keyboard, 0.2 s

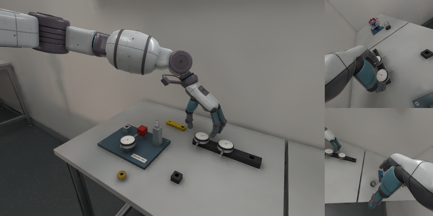R 247 141 155, 0 100 0, 81 0 59, 119, tips 21 -13 152, 30 130 154, 6 130 155. L 149 362 549, 0 100 0, -84 0 55, 70, tips 21 -13 153, 29 -103 154, 6 -103 154. Camera 439, 0 45 89, 100 0 0

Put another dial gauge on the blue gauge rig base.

-
